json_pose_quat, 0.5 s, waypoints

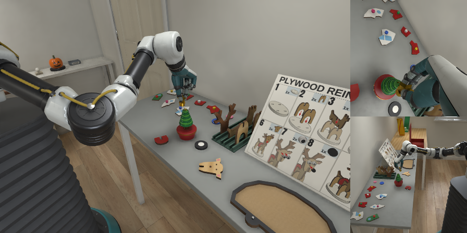R 466 -480 971, -13 -6 -99, 98 12 -14, 3, tips 15 38 124, 24 57 126, 7 56 126, -10 43 56, -22 42 51. Base. Camera -139 -858 1297, 72 49 -50, 53 -85 -8
{"arm": {"position": [0.466, -0.480, 0.971], "rotation": [0.028, -0.661, -0.747, 0.067], "gripper": 0.003, "thumb": [0.015, 0.038, 0.124], "index": [0.024, 0.057, 0.126], "middle": [0.007, 0.056, 0.126], "ring": [-0.010, 0.043, 0.056], "little": [-0.022, 0.042, 0.051]}, "base": [0.000, 0.000, 0.000]}

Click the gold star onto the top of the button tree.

{"arm": {"position": [0.478, -0.482, 0.973], "rotation": [0.009, -0.733, -0.679, 0.038], "gripper": 0.000, "thumb": [0.016, 0.052, 0.120], "index": [0.023, 0.051, 0.124], "middle": [0.006, 0.048, 0.122], "little": [-0.021, 0.042, 0.051]}}
